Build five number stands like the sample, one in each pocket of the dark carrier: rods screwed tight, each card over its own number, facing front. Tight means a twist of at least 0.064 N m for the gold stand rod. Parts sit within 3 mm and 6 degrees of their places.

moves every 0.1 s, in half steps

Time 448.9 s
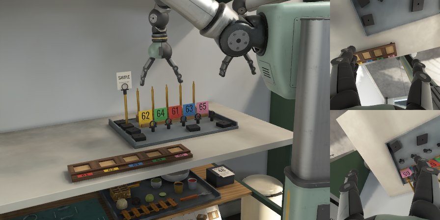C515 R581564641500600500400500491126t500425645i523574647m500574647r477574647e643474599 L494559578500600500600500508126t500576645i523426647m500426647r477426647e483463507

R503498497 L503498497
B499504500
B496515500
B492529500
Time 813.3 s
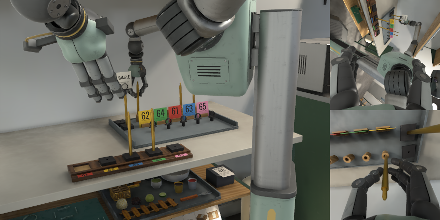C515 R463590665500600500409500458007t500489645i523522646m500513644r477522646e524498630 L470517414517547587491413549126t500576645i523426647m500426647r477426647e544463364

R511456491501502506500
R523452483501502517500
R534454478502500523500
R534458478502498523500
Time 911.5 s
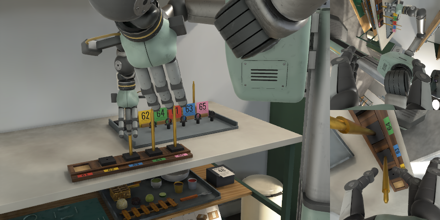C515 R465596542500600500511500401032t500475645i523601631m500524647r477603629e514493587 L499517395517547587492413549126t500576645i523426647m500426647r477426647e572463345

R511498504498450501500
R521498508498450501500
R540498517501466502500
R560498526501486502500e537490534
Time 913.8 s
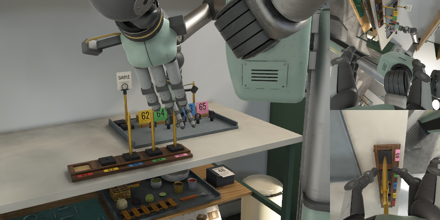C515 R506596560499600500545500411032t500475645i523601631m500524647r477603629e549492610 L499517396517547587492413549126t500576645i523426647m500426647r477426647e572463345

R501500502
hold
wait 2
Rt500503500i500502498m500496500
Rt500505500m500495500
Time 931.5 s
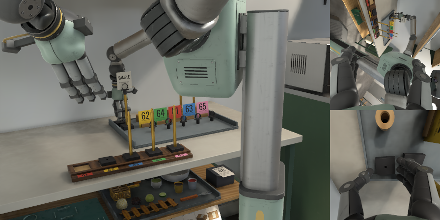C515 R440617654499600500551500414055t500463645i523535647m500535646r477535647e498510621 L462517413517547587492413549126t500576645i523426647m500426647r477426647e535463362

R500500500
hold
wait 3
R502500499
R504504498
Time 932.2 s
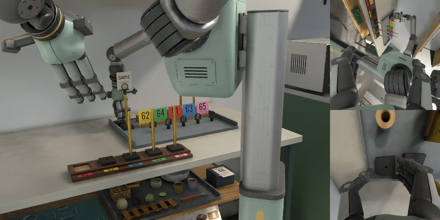C515 R440617654499600500551500414055t500463645i523535647m500535646r477535647e498510621 L462517413517547587492413549126t500576645i523426647m500426647r477426647e535463362

R504508498
R501512497
R501512497
R501512497
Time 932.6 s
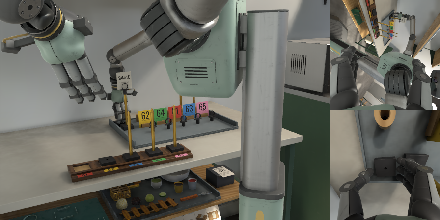C515 R440619654499600500551500414055t500463645i523535647m500535646r477535647e497512620 L462517413517547587492413549126t500576645i523426647m500426647r477426647e535463362

R502508499
R502506499
hold
R500502500
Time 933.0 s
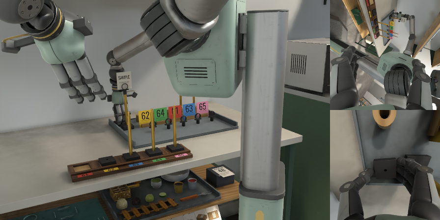C515 R440621654499600500551500414055t500463645i523535647m500535646r477535647e497513620 L462517413517547587492413549126t500576645i523426647m500426647r477426647e535463362

R501504502
R501506502
R501506502
R501504502
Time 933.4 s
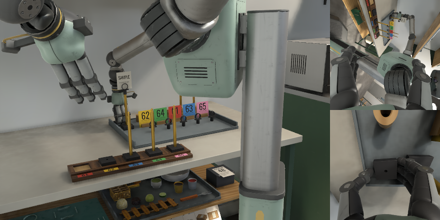C515 R440622654499600500551500414055t500463645i523535647m500535647r477535647e496514619 L462517413517547587492413549126t500576645i523426647m500426647r477426647e535463362

R501504502
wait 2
R503500501
Rr500499500
hold
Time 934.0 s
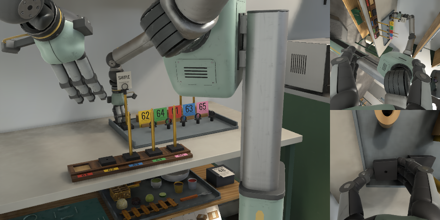C515 R439623655499600500551500414054t500463645i523535647m500535646r477535647e495515618 L462517413517547587492413549126t500576645i523426647m500426647r477426647e535463362

hold
Rt500504500i500496500r500496500
Rt500507500i500493500r500493500
Rt500510500i500490500r500500499
Rt500503499i500499500m500498500r500499500
Rt500515496i500493498m500491499r500492498
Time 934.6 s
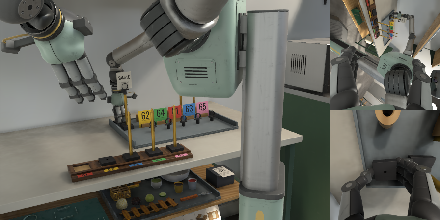C515 R439623655499600500551500414050t500467645i523533647m500534646r477534646e495515618 L462517413517547587492413549126t500576645i523426647m500426647r477426647e535463362

Rt500527490i500486496m500485497r500484497
Rt500532487i500482495m500483496r500481496
Rr500482496
Rt500533487i500480495m500481496r500480495
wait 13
R502496499
R502494499
R502492499
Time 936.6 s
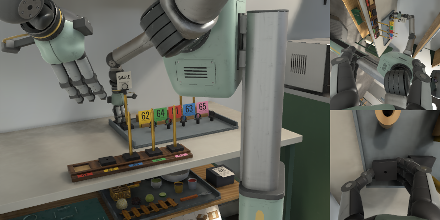C515 R439623655500600500551500414046t500469644i523532646m500532646r477532646e495515618 L462517413517547587492413549126t500576645i523426647m500426647r477426647e535463362

R502490499
R502488499
R503486501
R503486501
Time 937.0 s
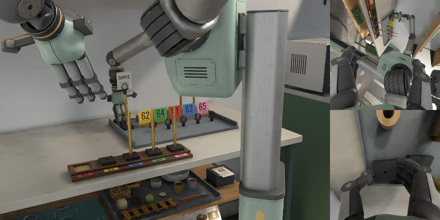C515 R440621655499600500551500414046t500469644i523532646m500532646r477532646e496514619 L462517413517547587492413549126t500576645i523426647m500426647r477426647e535463362

R502484499
R500484500
R500482500
R500482500
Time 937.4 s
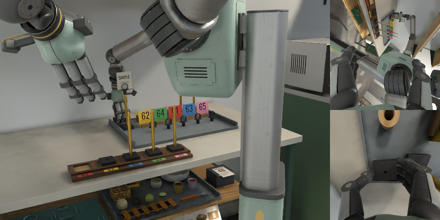C515 R439619655499600500551500414046t500469644i523532646m500532646r477532646e496512620 L462517413517547587492413549126t500576645i523426647m500426647r477426647e535463362

R502482499
R502482499
R500484500
R500486500
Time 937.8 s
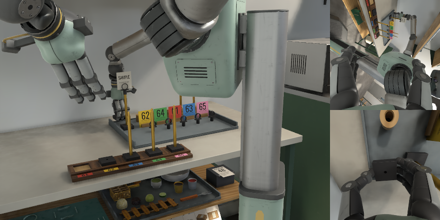C515 R439616656499600500551500414046t500469644i523532646m500532646r477532646e497510620 L462517413517547587492413549126t500576645i523426647m500426647r477426647e535463362

R502488499
R502490499
hold
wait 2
R504496500
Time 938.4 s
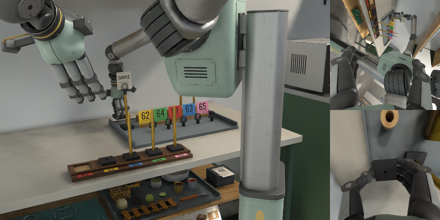C515 R439615656499600500551500414046t500469644i523532646m500532646r477532646e497510620 L462517413517547587492413549126t500576645i523426647m500426647r477426647e535463362

R507494501
R510492502
R514490502
R518486505
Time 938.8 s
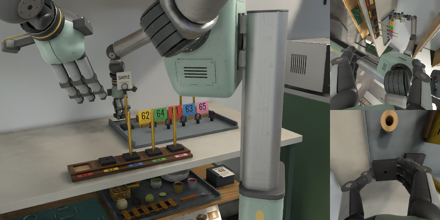C515 R440614656499600500551500414046t500469644i523532646m500532646r477532646e498509621 L462517413517547587492413549126t500576645i523426647m500426647r477426647e535463362

R519484509
R522482510500502500500
R525480513
R530476513
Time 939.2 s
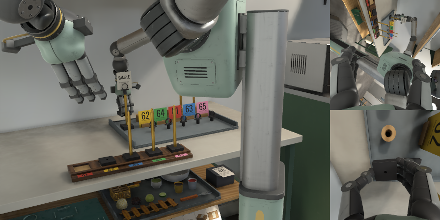C515 R445611659499600500551500414046t500469644i523532646m500532646r477532646e503507624 L462517413517547587492413549126t500576645i523426647m500426647r477426647e535463362

R535474515
R540472515500502500500
R546472515
R550470513
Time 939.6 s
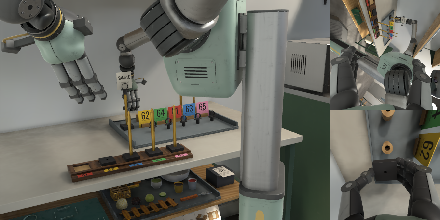C515 R453606662499600500550500413046t500469644i523532646m500532646r477532646e511503627 L462517413517547587492413549126t500576645i523426647m500426647r477426647e535463362

R556468508500502500500
R558468503
R560472498500502500500
R558476488
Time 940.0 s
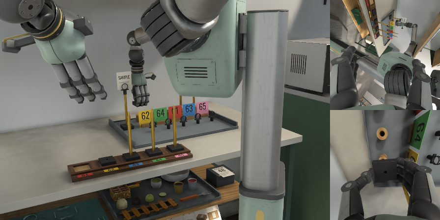C515 R465601664499600500549501413046t500469644i523532646m500532646r477532646e526500631 L462517413517547587492413549126t500576645i523426647m500426647r477426647e535463362

R553480477499502498500
R542484462
R538490448
R532492440500502500500
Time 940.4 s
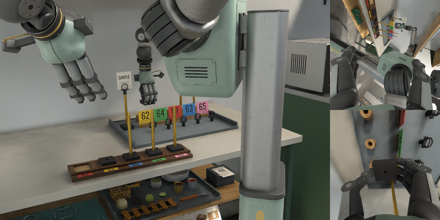C515 R475598656500600500548500412046t500469644i523532646m500532646r477532646e539500632 L462517413517547587492413549126t500576645i523426647m500426647r477426647e535463362

R531494436
R526496436
R526498436
R517498435
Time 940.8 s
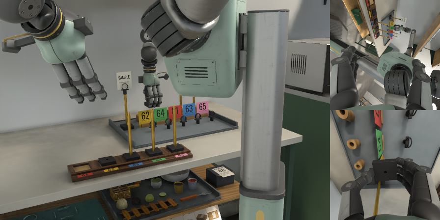C515 R481598643500600500547500412046t500469644i523532646m500532646r477532646e548502632 L462517413517547587492413549126t500576645i523426647m500426647r477426647e535463362

R508500438
R495500439500502500500
R484500439e480490500
R473502440
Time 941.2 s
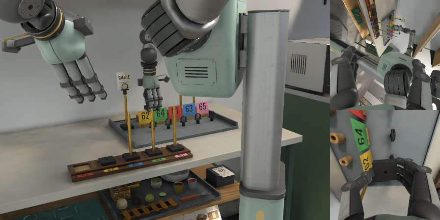C515 R480599629500600501546501411046t500469644i523532646m500532646r477532646e547502632 L462517413517547587492413549126t500576645i523426647m500426647r477426647e535463362

R466502443
R462502443498502501500
R459502442498502501500e445486498
R462502443
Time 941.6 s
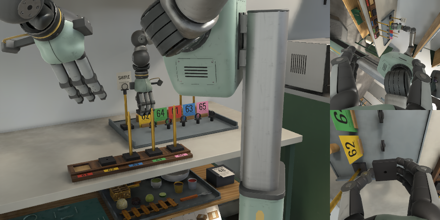C515 R471600617500600500545500411046t500469644i523532646m500532646r477532646e536500632 L462517413517547587492413549126t500576645i523426647m500426647r477426647e535463362

R462500443
R464502444
R464504444
R462502443
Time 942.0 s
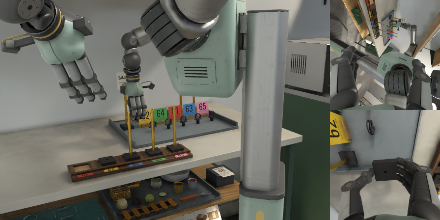C515 R462601605500600500545500411046t500469644i523532646m500532646r477532646e523499631 L462517413517547587492413549126t500576645i523426647m500426647r477426647e535463362

R461504441500502500500e433494482
R461504441
R462502443
R462502443
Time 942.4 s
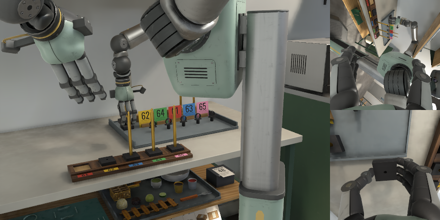C515 R453603592500600500545500411046t500469644i523532646m500532646r477532646e509498626 L462517413517547587492413549126t500576645i523426647m500426647r477426647e535463362

R464504444
R464504444499502503500e443500470
R464504444
R467504445
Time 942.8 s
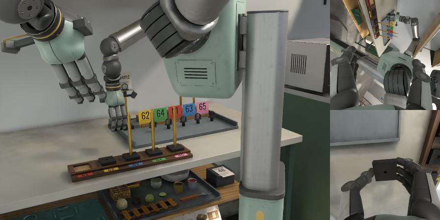C515 R445604580499600500544500410046t500469644i523532646m500532646r477532646e497499620 L462517413517547587492413549126t500576645i523426647m500426647r477426647e535464362

R466504443t500532489m500481495
R470504441
R471504439500502500500
R474504437
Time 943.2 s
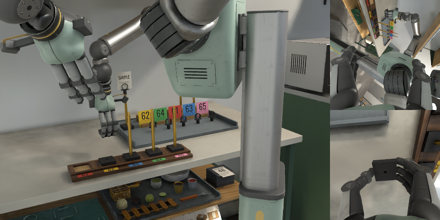C515 R438606567500600500543500410046t500468645i523531646m500532646r477532646e485501612 L462517413517547587492413549126t500576645i523426647m500426647r477426647e535464362

R476502436e452502456
R479504437498502501500
R482504438
R483506437
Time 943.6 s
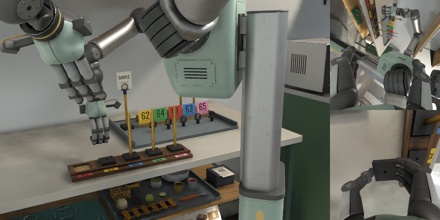C515 R432608553500600499542500409046t500468645i523531646m500532646r477532646e475503603 L462517412517547587492413549126t500576645i523426647m500426647r477426647e535464362

R482506440
R482506440500502500500
R483504442
R482502445
